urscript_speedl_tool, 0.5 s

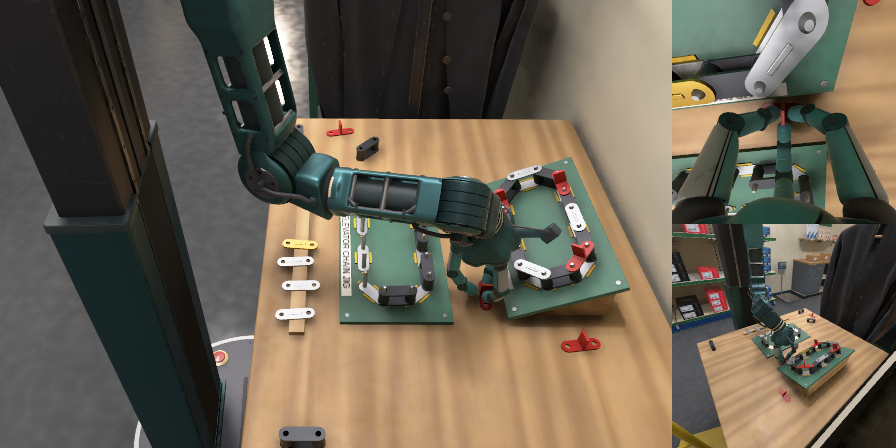R 236 730 595, 14 99 -2, -60 7 -80, 12, tips 0 -14 153, 13 7 153, -13 7 153. Base. Camera 752, 0 70 71, 100 -1 0

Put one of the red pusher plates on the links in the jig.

speedl(in_tool([-0.002, -0.002, 0.001, 0.01, -0.03, -0.01]), a=5)
rq_move(255)
set_thumb([0.000, 0.014, -0.003])
set_index([-0.015, -0.009, -0.005])
set_middle([0.014, -0.008, -0.006])
set_base([0.000, 0.000, 0.000])
